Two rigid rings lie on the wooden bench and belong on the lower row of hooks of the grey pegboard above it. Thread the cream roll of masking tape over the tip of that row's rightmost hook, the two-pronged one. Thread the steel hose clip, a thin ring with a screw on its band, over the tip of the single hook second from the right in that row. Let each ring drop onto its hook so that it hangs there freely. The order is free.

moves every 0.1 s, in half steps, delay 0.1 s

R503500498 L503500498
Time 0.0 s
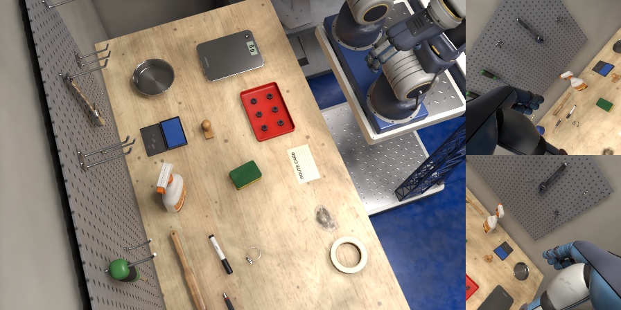C569 R536706452500600500405500467081t513490603i518589604m503590605r489590602e624701488 L574702378500600500595500533080t513510603i518411604m503411605r489410602e650702425

hold
Li501500500r500509501
R501500497 L501502497m501500500r500536496
Li502500500m502500500r502554473
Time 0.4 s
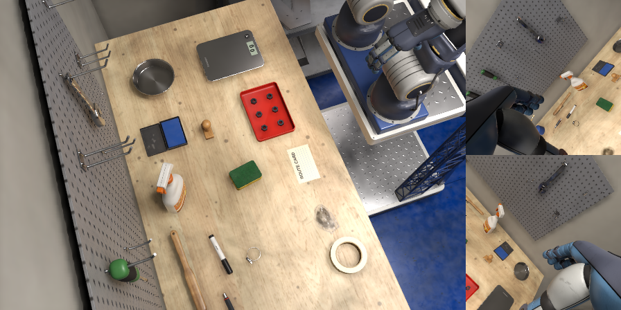C569 R536706452500600500405500467081t513490603i518589604m503590605r489590602e624701488 L574701378500600500595500533080t513510603i518411604m503411605r489415603e650702425

Lr502546457
Lr502523461
Lr501505479
Lr500501493
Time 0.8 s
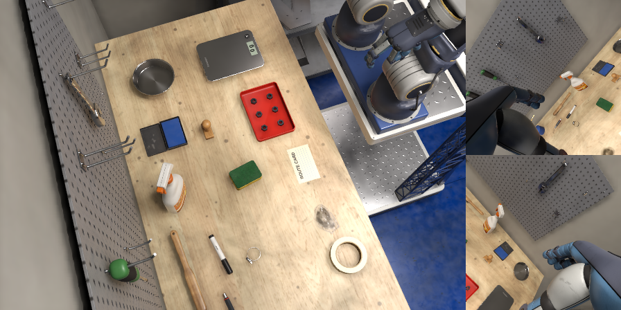C569 R535706452500600500405500467081t513490603i518589604m503590605r489590602e624701488 L574702378500600500595500533080t513510603i520411604m505411605r491467562e650702425

Lr500500496
Lr500499496
L499502494
L493506488500498500500
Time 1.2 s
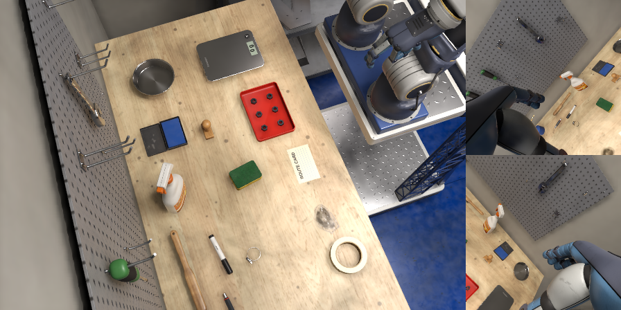C569 R536706452500600500405500467081t513490603i518589604m503590605r489590602e624701488 L574702378500600500595500533080t513511603i520411604m505411605r491467556e650702425

L488510484500496500500
L481512481500494500500
L476516477499492498500
L472522470497490499500
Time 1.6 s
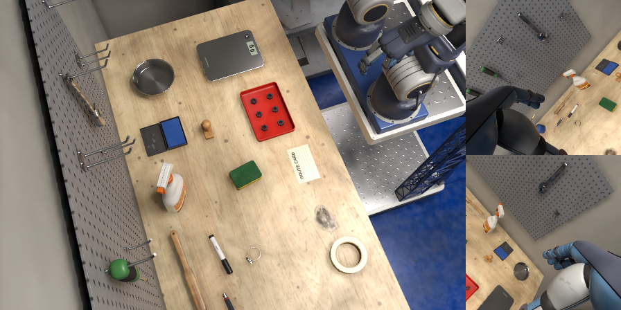C569 R536706452500600500405500467081t513490603i518589604m503590605r489590602e624701488 L570704375501600500593499536080t513511603i520411604m505411605r491466555e647701424

L469526465497490499500
L463532459497490499500
L459538452497488499500
L459544448496486498500
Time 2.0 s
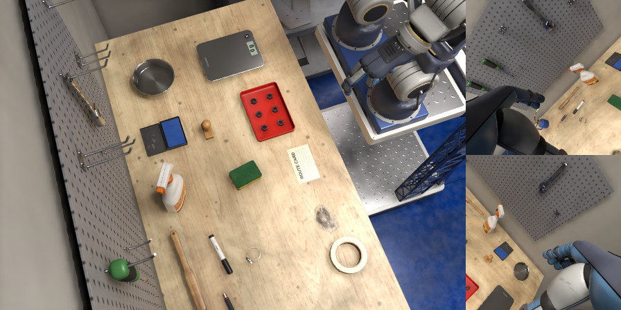C569 R536706452500600500405500467081t513490603i518589604m503590605r489590602e624701488 L562710367502600498590499543080t513511603i520411604m505411605r492466555e642699423

L458552443496484498500t500499500i500501500m500501500
L457560437496484498500
L460568431496484498500i500502501
L465572428496484498500t500499501m500502500
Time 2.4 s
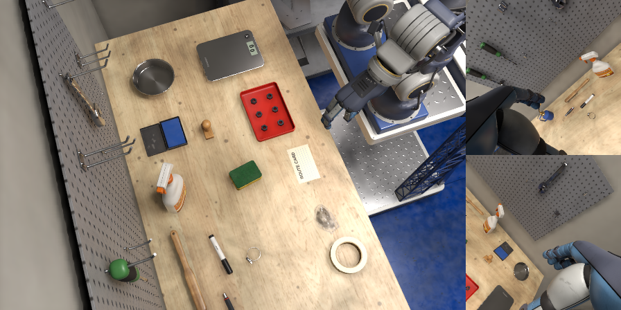C569 R536706452500600500405500467081t513490603i518589604m503590605r489590602e624701488 L552722354505600496584498554080t513509603i520412604m505411605r492466555e632697420

L468574428496484498500t500497501i500502501m500503500
L473576430496484498500
L482580432495486499500t500499500
L488582435495486499500t500496501i500502500m500502500
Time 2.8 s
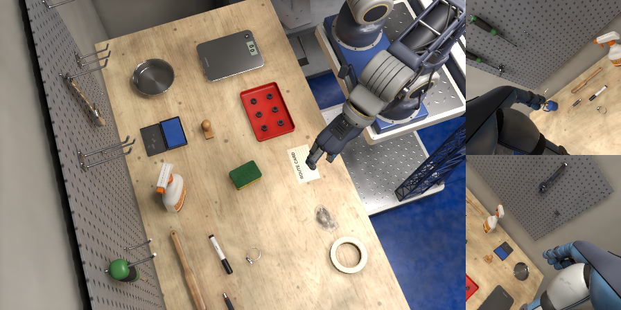C569 R535706452500600500405500467081t513490603i518589604m503590605r489590602e624701488 L544739339507600494577498563080t513507604i520414605m505414605r492466555e620695415

L490582438497486499500t500481503i500508502m500510501r500500498
L495584442497486499500t500497501i500503500m500503500r501500500
L502588442496488498500i500500499r500500501
L509588443496488498500t500495500i500504500m500504499r500500499
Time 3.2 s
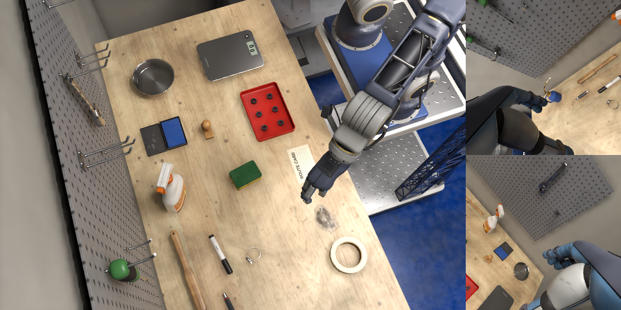C569 R535706452500600500405500467081t513490603i518589604m503590605r489590602e624701488 L542758326509599492570499571066t513498606i520419606m505420606r492466555e609695409

L513590448497488499500t500501499i500502500m500502500r500500501
L520592452497488499500i500502500
L525594457497490499500t500504499m500502500r500500501
L525594461500490500500t500489500i500506500m500509499r500500498
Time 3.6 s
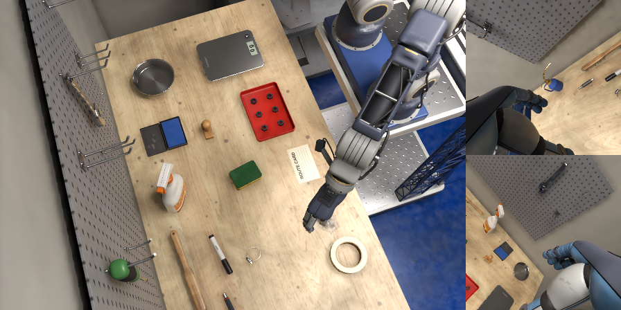C569 R535706452500600500405500467081t513490603i518589604m503590605r489590602e624701488 L545778315512599491563499577066t512500605i520421606m505421605r492466556e598697401

L527592467500490500500t500499500i500503500m500502500r499500500
L532590471498490501500t500500499
L534588475498490501500t500502499m500501500r500500501
L536586478501490502500t501488500i500505500m500509499r500500498
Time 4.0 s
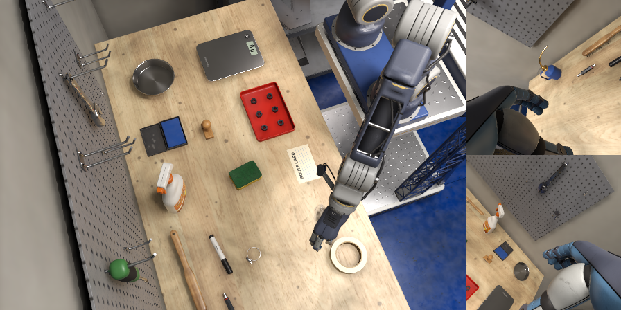C569 R535706452500600500405500467081t513490603i518589604m503590605r489590602e624701488 L551798308512599492557500582060t512497605i520424606m505424605r491466555e590701391

L539586483501490502500t500496500i500501500m500503500r501500500
L543586490501492502500t501484499i500508500m500508499r500500498
L542584493500492504500t500504499i500498499m500498500r500500501
L545582496500490504500t500501499i500499499m500499500
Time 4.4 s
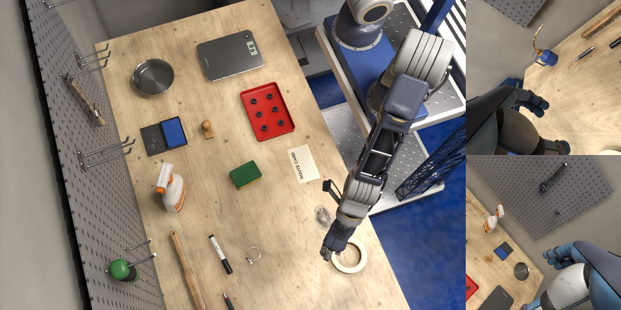C569 R535706452500600500405500467081t513490603i518589604m503590605r489590602e624701488 L560817305512599493551500586044t513487605i520429606m505432605r492466554e590707377

L544580503502490503500t499505500i500501500m500498501
L545578508502492503500t500502500i500503500
L547576511503492505500t500499500i500502500
L546572514503492505500t500497500m500501500
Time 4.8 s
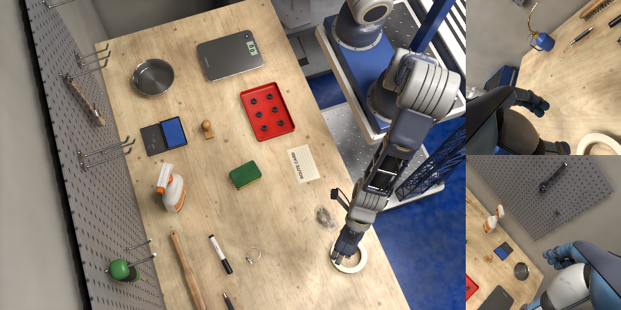C569 R535706452500600500405500467081t513490603i518589604m503590605r489590602e624701488 L569835307509599495545500589048t513491605i520430605m505430605r492466555e593714364

L544566518501492506500t500490499i500503500m500504499r500500499
L539558521501492506500t500494500r501500500
L535550523503492505500t501484497i500510499m500509498r500500498
L531544523503492505500t500504500i500502500m500500501r500500501
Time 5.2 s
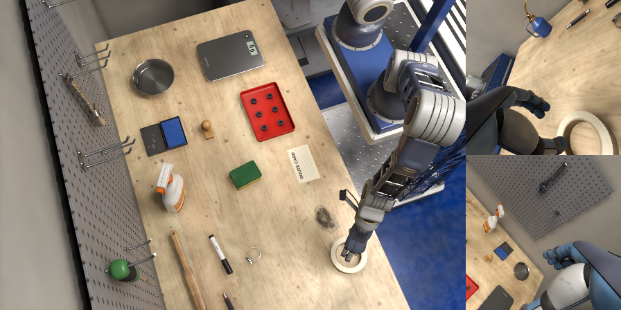C569 R535706452500600500405500467081t513490603i518589604m503590605r489590602e624701488 L578848311505600497539500592038t513484604i520432605m505433605r492466555e598722352

L525536522503494505500m500499501
L523530519502494503500
L522526517502494503500
L517520513
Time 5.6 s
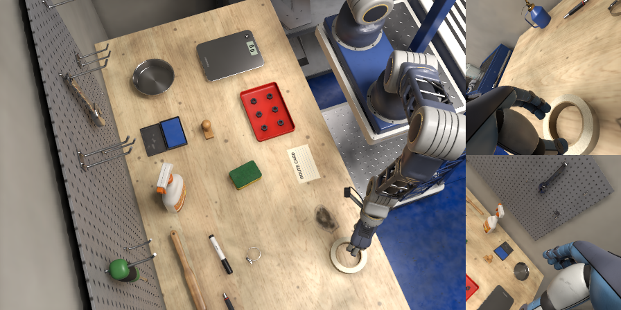C569 R535706452500600500405500467081t513490603i518589604m503590605r489590602e624701488 L583856316502600499535500594040t513487604i520434605m505434605r492466556e601728346

L513516511501498502500
L509512506499498503500
L507508503501498502500
hold
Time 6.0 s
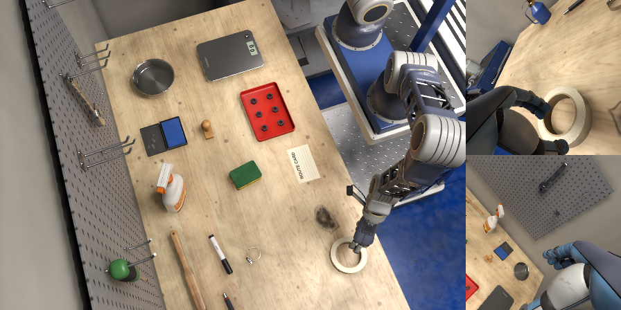C569 R535706452500600500405500467081t513490603i518589604m503590605r489590602e624701488 L585859318500600500533500594041t513488604i520434605m505434605r492466556e603732343

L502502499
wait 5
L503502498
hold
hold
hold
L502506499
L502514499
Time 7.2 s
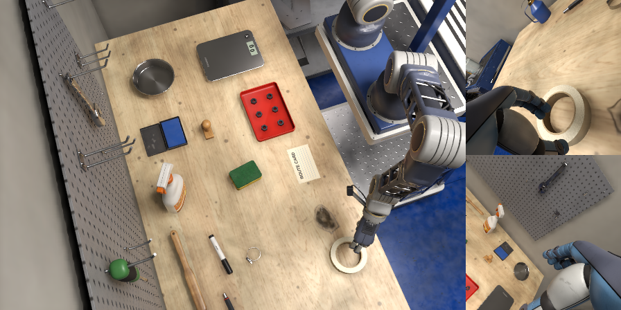C569 R535706452500600500405500467081t513490603i518589604m503590605r489590602e624701488 L585859318500600500533499594041t513488604i520434605m505434605r492466556e603732343

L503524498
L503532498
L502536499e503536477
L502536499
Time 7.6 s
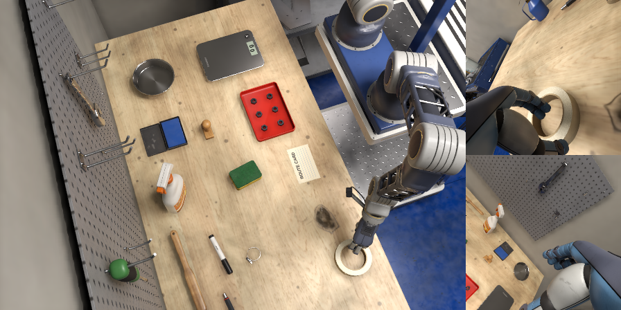C569 R535706452500600500405500467081t513490603i518589604m503590605r489590602e624701488 L585864318500600500533500595041t513488604i520434605m505434605r492466556e603737340

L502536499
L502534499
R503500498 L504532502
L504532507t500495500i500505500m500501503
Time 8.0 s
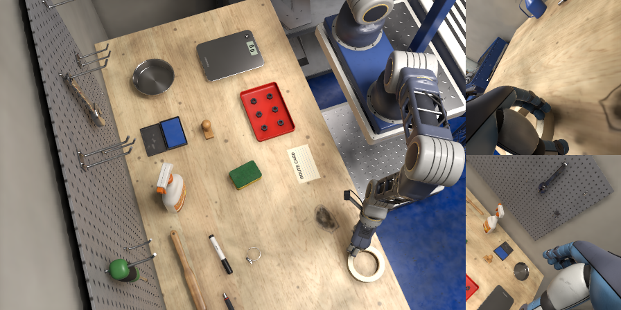C569 R535706452500600500405500467081t513490603i518589604m503590605r489590602e624701488 L585870318500600499533501594040t513488604i520434605m505436602r492466556e603743336

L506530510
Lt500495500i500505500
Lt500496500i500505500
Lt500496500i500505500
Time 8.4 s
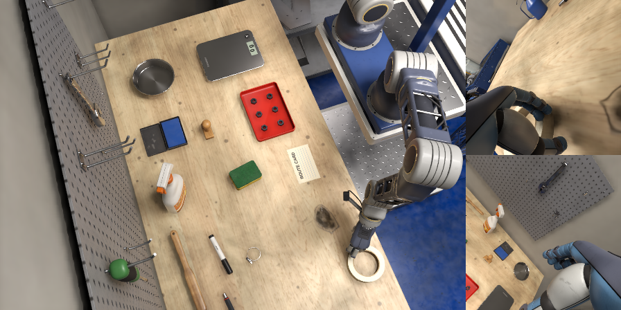C569 R536706452500600500405500467081t513490603i518589604m503590605r489590602e624701488 L585871317500600497533503594033t513484604i520438605m505438599r492466556e602745335

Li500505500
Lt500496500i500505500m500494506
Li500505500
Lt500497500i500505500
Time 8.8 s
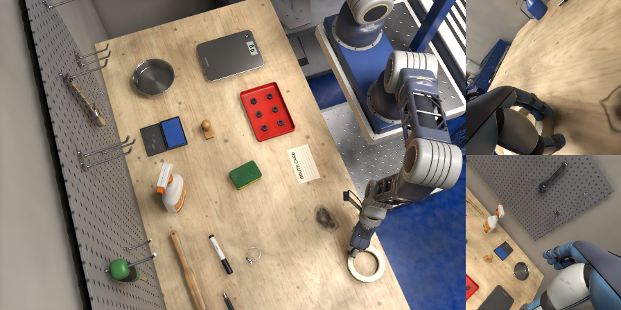C569 R536706452500600500405500467081t513490603i518589604m503590605r489590602e624701488 L585871317500600496533503594026t513480604i520444605m505438599r492466556e602745335

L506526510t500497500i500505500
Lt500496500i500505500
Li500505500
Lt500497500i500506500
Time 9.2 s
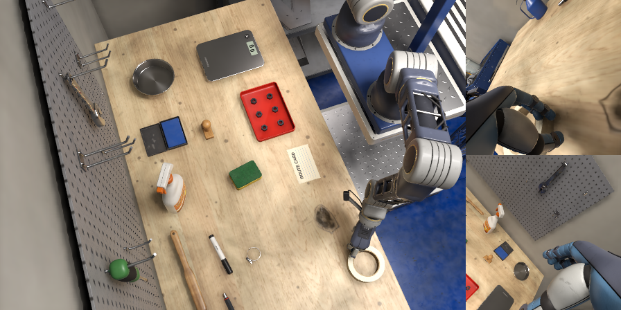C569 R536706452500600500405500467081t513490603i518589604m503590605r489590602e624701488 L585871317500600497533503594020t513477604i520450606m505437599r492466556e602745335

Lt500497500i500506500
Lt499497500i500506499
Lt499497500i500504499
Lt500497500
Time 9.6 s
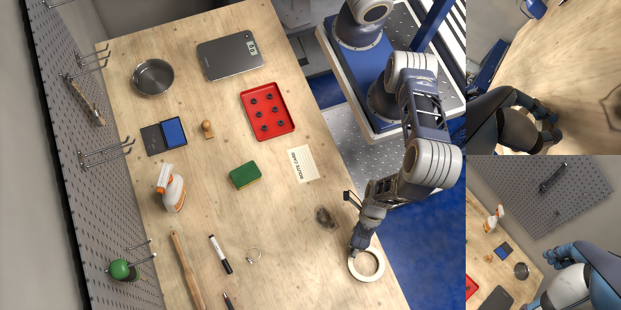C569 R536706452500600500405500467081t513490603i518589604m503590605r489590602e624701488 L585871317500600497533503594013t513473604i520456606m505437599r492466556e602745335

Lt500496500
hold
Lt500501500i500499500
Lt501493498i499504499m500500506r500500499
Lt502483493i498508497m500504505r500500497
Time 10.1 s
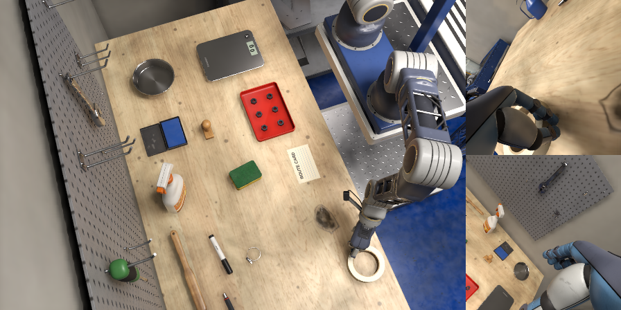C569 R536706452500600500405500467081t513490603i518589604m503590605r489590602e624701488 L585871317500600497533503594008t513469604i520458605m505437599r492466556e602745335

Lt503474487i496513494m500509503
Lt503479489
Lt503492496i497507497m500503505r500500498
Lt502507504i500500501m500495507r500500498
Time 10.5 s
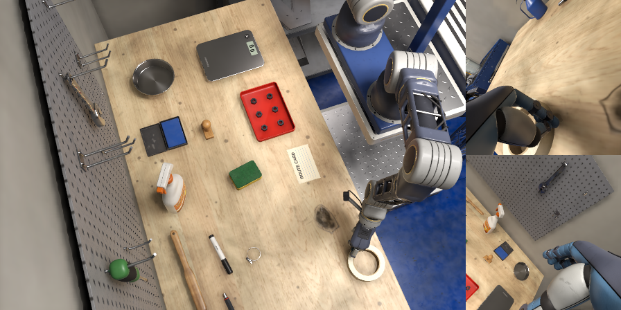C569 R536706452500600500405500467081t513490603i518589604m503590605r489590602e624701488 L585871317500600497533503594000t511454598i519464603m505444598r492466553e602745335

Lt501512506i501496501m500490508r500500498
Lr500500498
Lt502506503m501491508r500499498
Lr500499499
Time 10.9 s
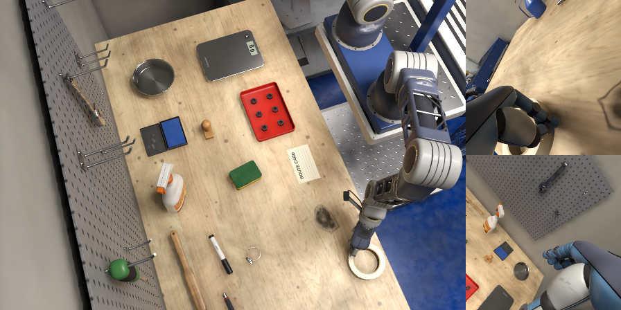C569 R536706452500600500405500467081t513490603i518589604m503590605r489590602e624701488 L585871317500600498533502594000t510461602i519462604m505446597r492466551e602745335

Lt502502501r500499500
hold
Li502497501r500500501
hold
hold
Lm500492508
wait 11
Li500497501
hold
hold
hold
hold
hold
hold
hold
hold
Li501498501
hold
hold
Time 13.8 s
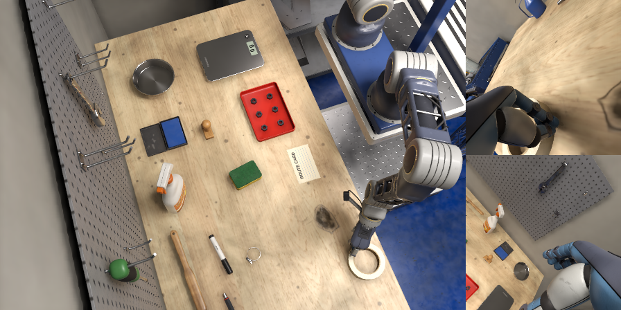C569 R536706452500600500405500467081t513490603i518589604m503590605r489590602e624701488 L585871317500600498533502594000t510462603i519462604m505447597r492465550e602745335

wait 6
Lt502501501
hold
hold
Lm500494506
L505520509t502504501i501497501m500493507r500500501
L505516509t502513502i501488502m501492507r500501503
L506508506t502522501i501479501m501491506r500501504
L506500506t501522501i500481500m501491506r500501504
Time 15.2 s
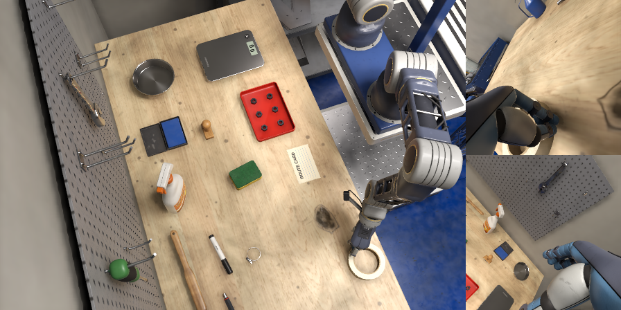C569 R536706452500600500405500467081t513490603i518589604m503590605r489590602e624701488 L585871318500600498533502594001t511466604i521457606m505446598r492466551e602745336

L507490503i500483499m500489506
L507480500503502501500i499490499m500488507
L511476495m500490504
L515476493i499498499m500498501
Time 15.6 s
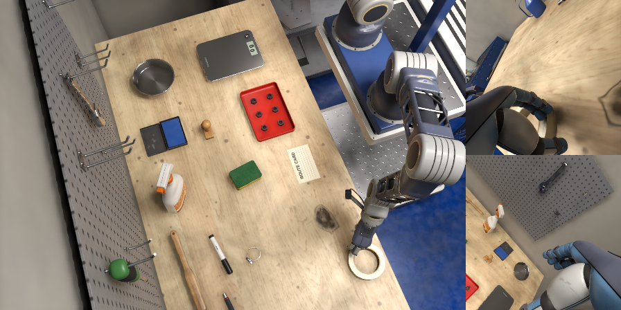C569 R536706452500600500405500467081t513490603i518589604m503590605r489590602e624701488 L586868319500600500533500594038t512486605i521436606m505435605r492467555e604741337

L522482489m500502499
L526488489500502500500
L528494488
L529498487
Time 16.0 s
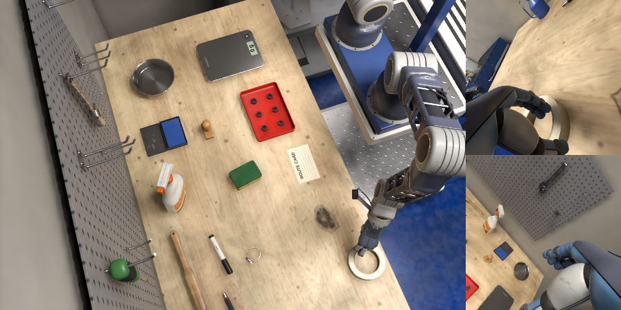C569 R536706452500600500405500467081t513490603i518589604m503590605r489590602e624701488 L590864317500600500534500594041t512488605i520434605m505433605r492467555e608737340

L531500486501502502500
L529504487
L526506489
L521508492
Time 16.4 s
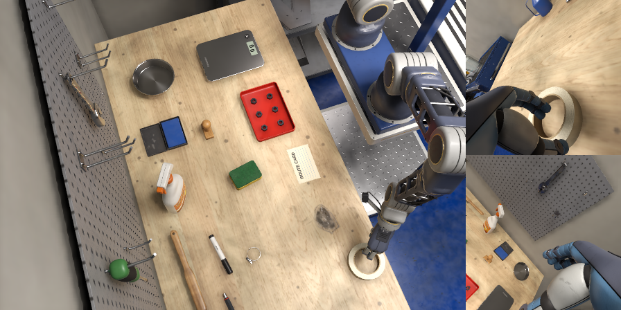C569 R536706452500600500405500467081t513490603i518589604m503590605r489590602e624701488 L596863314500600501535500594041t512488605i520434605m505434605r492467555e614736340

L515508493500502500500
L509506495
L505504497
hold
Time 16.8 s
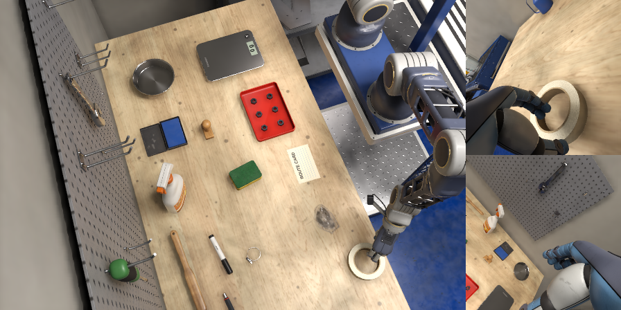C569 R536706452500600500405500467081t513490603i518589604m503590605r489590602e624701488 L599865313500600501536500593041t512488605i520434605m505434605r492467555e617737339

hold
hold
L500506500t501496500i500502500m500502500
L501510502t501492499i500504500m500504499r500500498
L501518502t500497500i500502500m500502500r500499500
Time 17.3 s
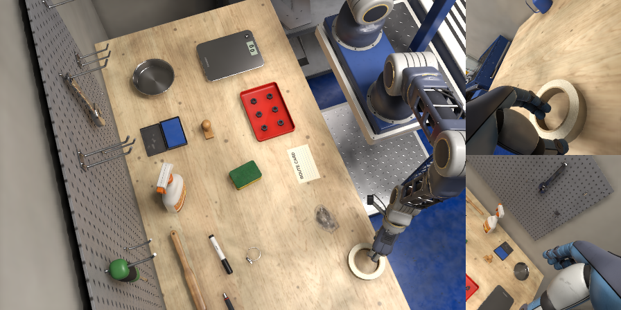C569 R536706452500600500405500467081t513490603i518589604m503590605r489590602e624701488 L599865313500600501536499593038t513486605i520435605m505435605r492467555e617738339

L500524500t500493499i500504500m500504500r500499499
L500526500t500502500i500501500m500501500r500500501
L500526500t500500499m501500500
L499524498t500502500m500501500
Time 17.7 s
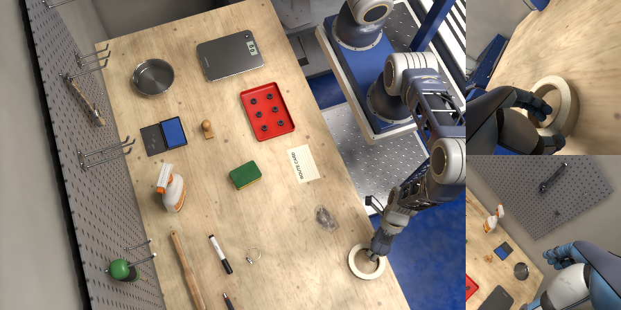C569 R536706452500600500405500467081t513490603i518589604m503590605r489590602e624701488 L599870314500600501536499593030t513482604i520438605m505438605r492466555e617742336

L500524500m500500501
L500520500t500496500i500502500m500502500r500500499
L502514499t500501500i501500500m500501500r500500501
Lt500496500i500502500m500503499r500500499
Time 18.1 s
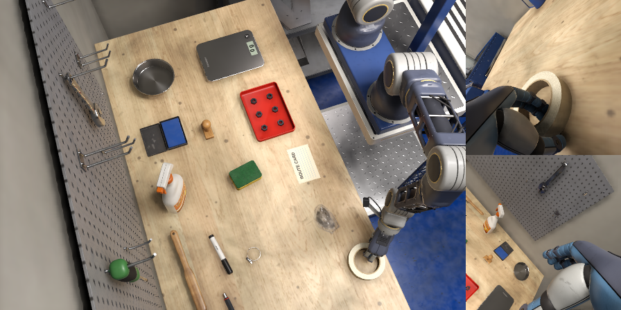C569 R536706452500600500405500467081t513490603i518589604m503590605r489590602e624701488 L599875314500600501536499593030t513481604i520439605m505439605r492466555e616747334

Lt500501500i500501500m500501500r500500501
Li500501500
Lm500499500
Lt500496500i500505500m500505500
Lt500496500
Li500505500
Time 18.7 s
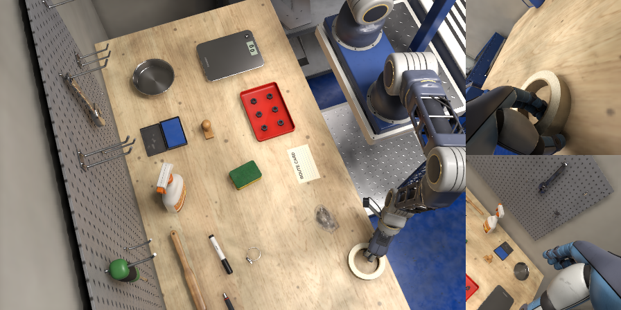C569 R536706452500600500405500467081t513490603i518589604m503590605r489590602e624701488 L599875314500600501536500593025t513480604i520442605m505442605r492466556e616748333

Lt500497500i500503500m500503500
Lt500499500i500501500m500501500
Lt500495499i499503499m500503499r500500498
Lt499500500i500501500m500501500r500500499
Lt500496499i500503499m500503499
Lt500501500i500499500m500499500r500500501
Lt500495499i500502499m500502499r500500499
Lt501492498i499503499m500503499r500500497
hold
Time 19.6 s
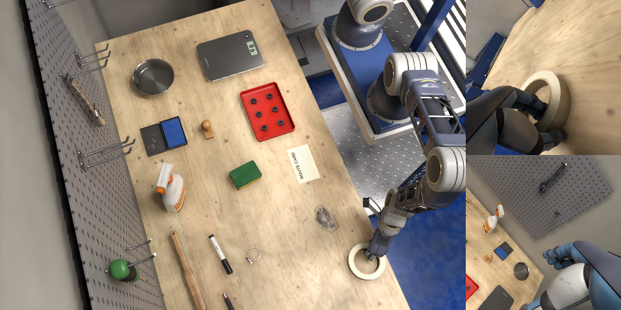C569 R536706452500600500405500467081t513490603i518589604m503590605r489590602e624701488 L599875314500600501536500593015t513475604i520447605m505447604r492466555e616748333

Li499504499
Lm499503499r500500498
Lr500500498
Lr500500498
Lm500503499r500500498
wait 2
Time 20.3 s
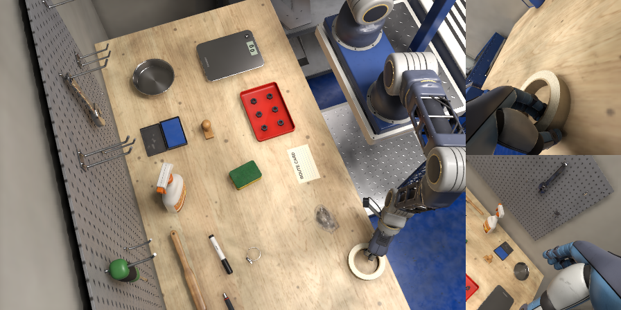C569 R536706452500600500405500467081t513490603i518589604m503590605r489590602e624701488 L599875314500600501536500593012t513473603i519448604m505448604r492466549e616748333

L502498499t500493498r500499498
L501492497
L499486498
L498482497
L496480498r500499499
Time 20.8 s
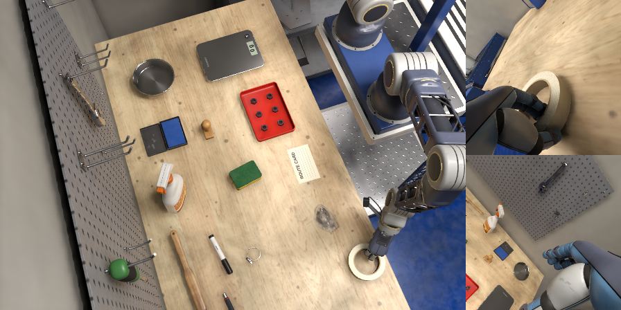C569 R536706452500600500405500467081t513490603i518589604m503590605r489590602e624701488 L599873314500600500536500593012t512473603i519448605m505448604r492465547e616746334

L496478498
L493480497
L492482495
L492486495
